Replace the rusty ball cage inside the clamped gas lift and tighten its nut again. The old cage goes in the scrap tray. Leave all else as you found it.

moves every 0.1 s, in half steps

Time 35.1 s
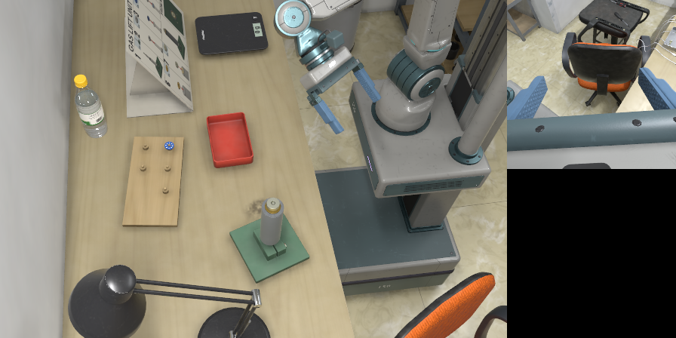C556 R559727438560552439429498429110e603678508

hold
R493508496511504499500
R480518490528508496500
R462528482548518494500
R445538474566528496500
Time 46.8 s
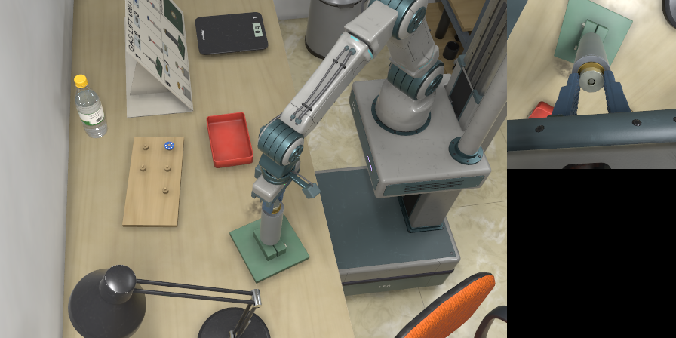C556 R517778415499600499449499414028e574691477

R499498502503386497500
R499498502503388499500
R499498502503388499500
R499498502503388499500
R499498502503388499500
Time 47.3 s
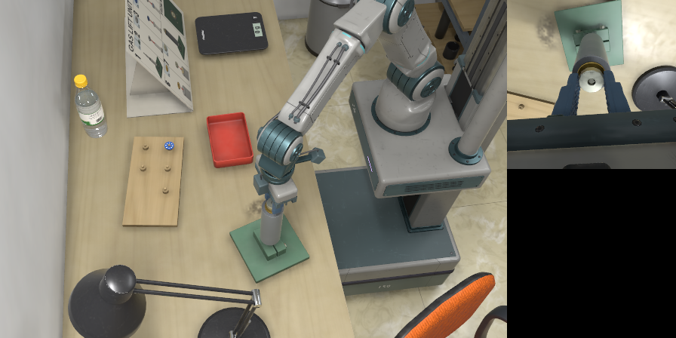C556 R517778415500600499548499412028e569692481

R499498502503388499500
R499498502503388499500
R499498502503388499500
R499498502502388501500
R499498502502388501500
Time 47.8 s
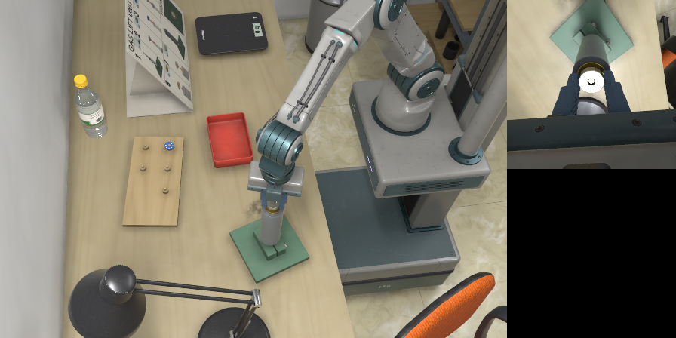C556 R517778415500600500600500495028e565694485

R499498502503388499500
R499498502503386499500
R499498502503386499500
R499496502501388498500e471512520
R499496502501388498500
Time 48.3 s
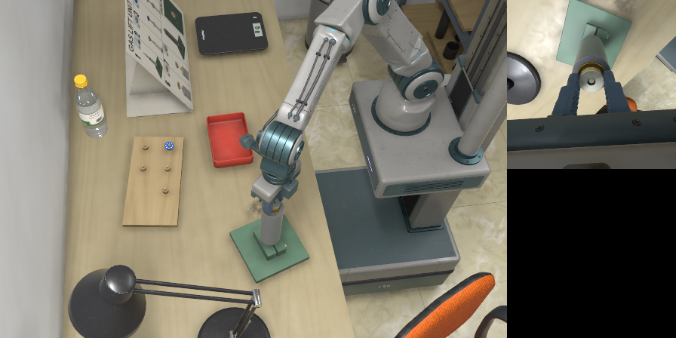C556 R517778415499600500555501583028e559696489

R499496502503388499500
R499496502503388499500
R499496502503388499500
R499496502503388499500
R499496502503396499500
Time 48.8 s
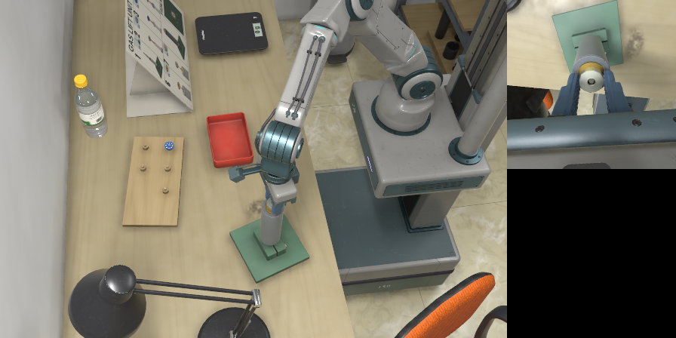C556 R517778415500600499458501591028e552700494

R499496502503434499500
R499496502502474501500
hold
hold
R500496500502502501515
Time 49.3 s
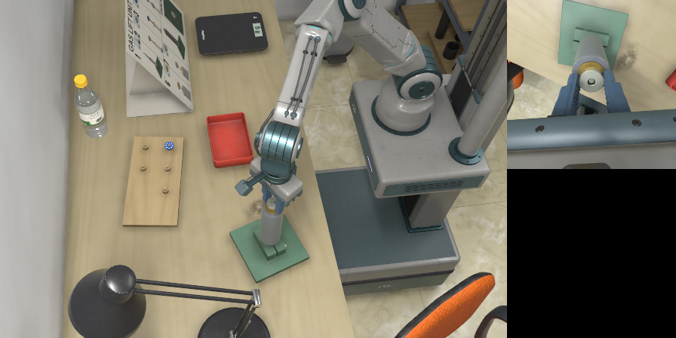C556 R517778415500600500432500574028e550701495

R500496500502502501510
hold
R500500500500500500500
R500502500500508500500
R500502500500546500500
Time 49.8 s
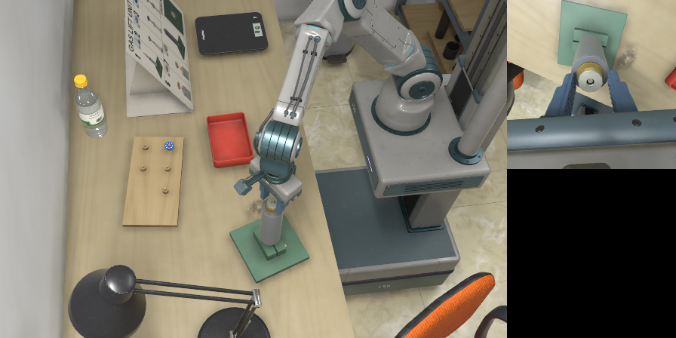C556 R517777415500600500434500575038e550701495

R502500501499586502500
R502500501499608502500
R502500501497612501500
R500500500497612501500
R499498502499612502500
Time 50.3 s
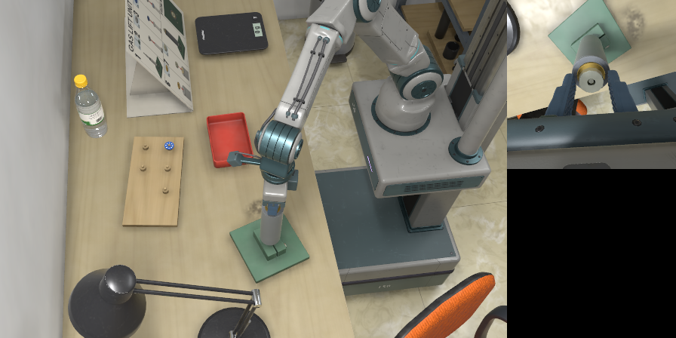C556 R517778415500600500520500598038e557697491

R499500502499612502500
R500500500499612502500
R500500500499612502500
R500498500499612502500
R500500500497612501500
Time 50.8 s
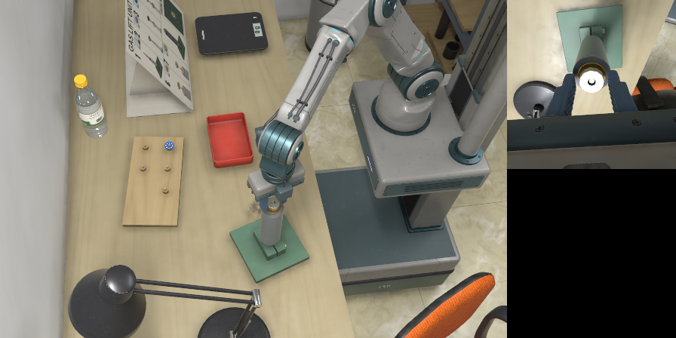C556 R517778415500600500594500534038e563694486

R500500500497612501500
R500500500500612500500
R500500500500612500500
R500500500499612502500
R502500501499612502500
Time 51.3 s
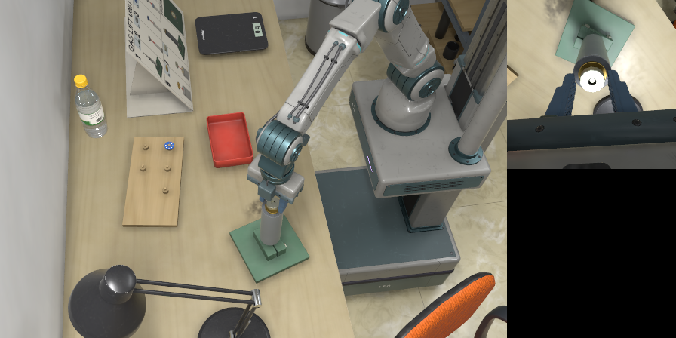C556 R517778415500600500578500437038e568693482

R502500501499612502500
R500500500497612501500
R500500500497612501500
R500500500499612502500
R500500500499614502500
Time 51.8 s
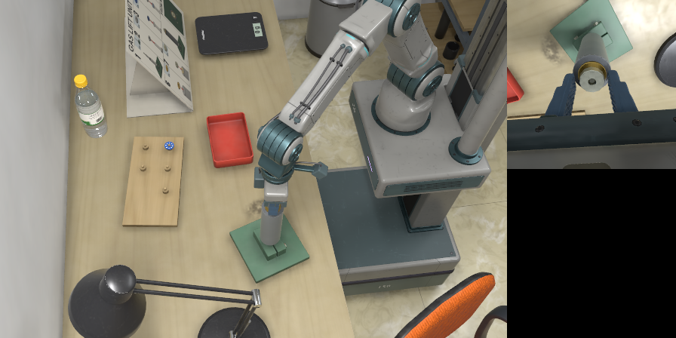C556 R517778415500600500486500401038e573692478

R500500500499614502500
R499500502500612500500
R500500500500612500500
R500502500499612502500
R502500501499612502500
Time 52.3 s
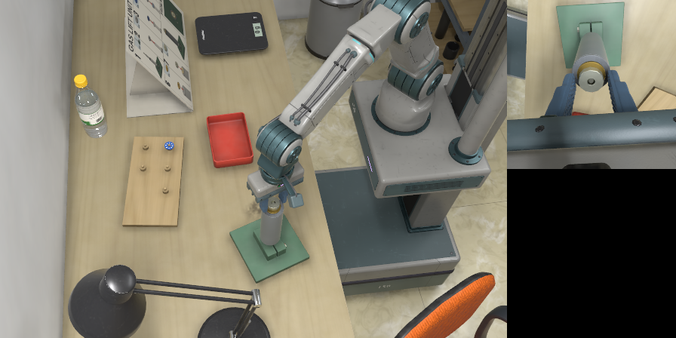C556 R517778415500600500408500461038e576692474

R502500501499612502500
R500500500499604502500
R500500500499566502500e503500497
hold
R499500502500504500500
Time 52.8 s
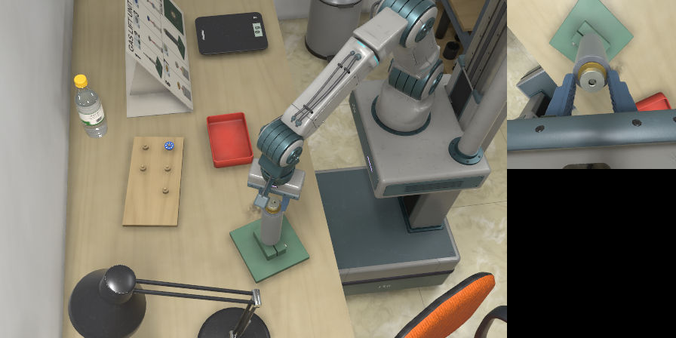C556 R517778415500600500405500530038e579692472

R500500500500500500462
R500500500
hold
hold
R500500500500492500500
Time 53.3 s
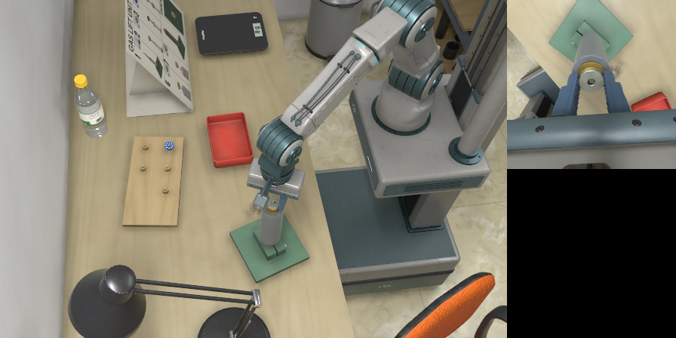C556 R517778415500600500405500530028e579692472

R500500500500454500500
R500500500501412498500
R500500500501392498500
R500498500501388498500
R500498500501388498500
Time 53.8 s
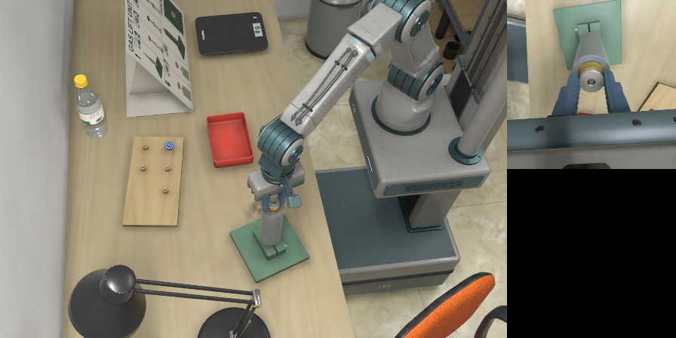C556 R517778415499600500413499450028e576692475

R500498500501388496500
R500498500501388496500
R500498500503388499500
R500498500503388499500
R500498500503388499500
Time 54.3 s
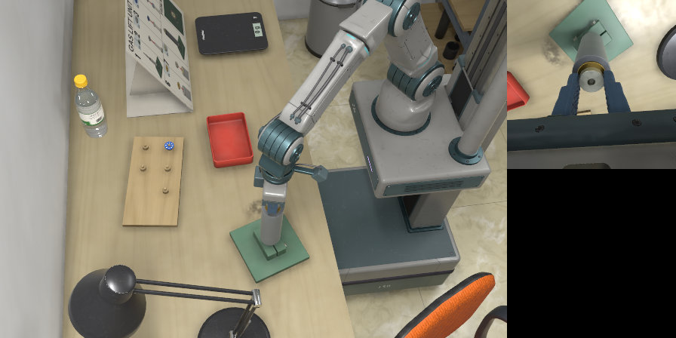C556 R517778415499600499498499400028e572692479

R499498502503388497500
R499498502503388499500
R499498502503386499500
R499498502503386499500
R499496502503388499500
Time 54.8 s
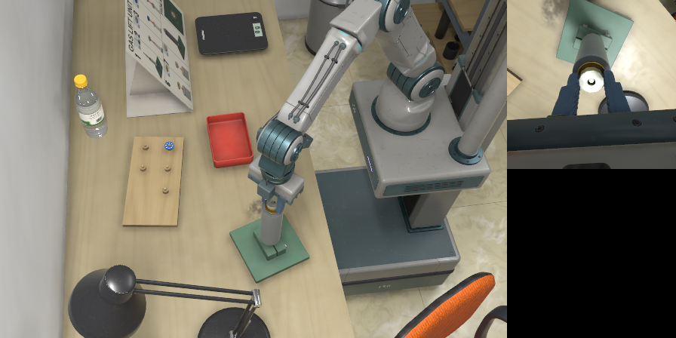C556 R517778415500600500585500447028e568693482

R499496502503388499500
R499496502503388499500
R499496502501388498500
R499496502501388498500
R499496502501388498500e475508519
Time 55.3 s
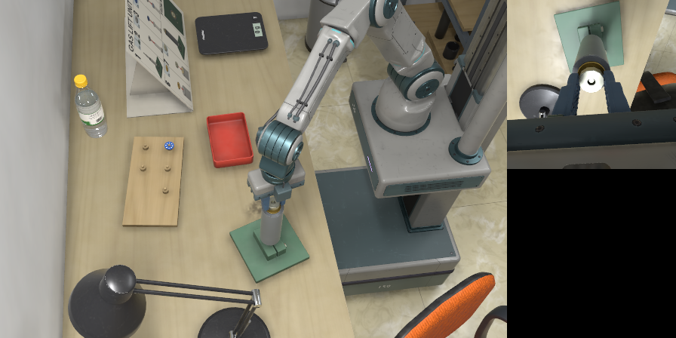C556 R517778415500600500589500545028e563694486

R499496502501388498500
R499496502503388499500
R499496502503388499500
R499496502503388499500
R497496501503388499500
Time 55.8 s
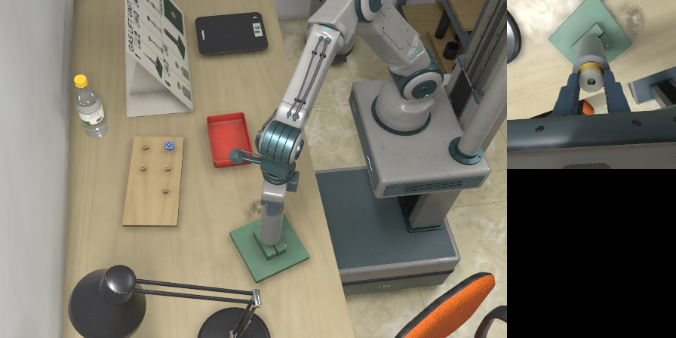C556 R517778415500600500508500600028e557697491

R497496501503388499500
R498496499503388499500e467522519
R498496499503394499500
R498496499501432498500
R498496499500474500500
